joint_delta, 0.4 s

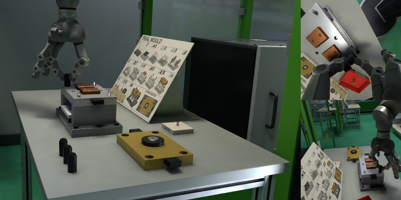R joints -42 38 -61 127 37 52 160, 468 -73 147, 0 1 -100, -67 74 1, 13, tips 0 -19 174, 30 96 176, 0 17 176, -30 94 176. Torso joints 809. Camera 41 -1190 340, 55 81 -22, 83 -55 5

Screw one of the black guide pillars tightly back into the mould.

R494507494499505503406503t500498500i500500500m500501500r500500500 T501
